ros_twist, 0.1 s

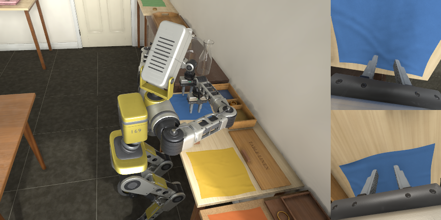R 336 151 41, 0 0 -100, -99 12 0, 40. L 353 331 38, 0 0 -100, -99 13 0, 40. Base. Camera -198 -786 936, 26 71 -65, 95 -29 6

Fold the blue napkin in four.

right_twist: {linear: {x: 0.003, y: 0.014, z: -0.062}, angular: {x: 0.00, y: 0.00, z: 0.00}}
right_gripper: {position: 0.040}
left_twist: {linear: {x: 0.012, y: -0.003, z: -0.051}, angular: {x: 0.00, y: 0.00, z: 0.00}}
left_gripper: {position: 0.040}
cmd_vel: {linear: {x: 0.000, y: 0.000}, angular: {z: 0.00}}
